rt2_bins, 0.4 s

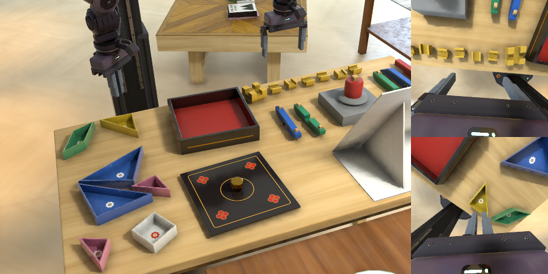R 252 -70 906, 0 0 -100, 69 -73 0, 10. L 205 451 902, 0 0 -100, 0 -100 0, 110. Base. Camera 1398 -122 1557, -78 20 -60, 29 95 -7

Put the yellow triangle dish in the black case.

0 128 128 107 128 128 128 231 128 128 128 128 128 128 0 128 128 128
